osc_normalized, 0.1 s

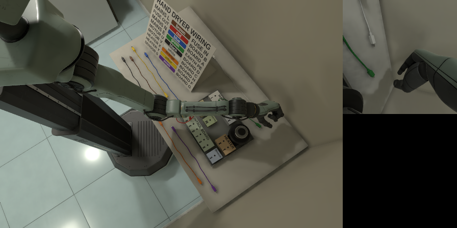R 796 -81 969, 50 -52 -69, 73 69 0, 9, tips 20 36 148, 21 77 150, 8 53 89, -14 49 80. Base. Camera 396 -329 2045, -7 28 -96, 100 -3 -8

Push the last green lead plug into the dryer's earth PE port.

[-0.011, 0.006, -0.021, -0.003, 0.009, 0.000, 0.84, 0.000, 0.000, 0.000, 0.000, 0.000, 0.000, 0.000, 0.000, 0.000, 0.000, 0.000, 0.000, 0.000, 0.000, 0.000]
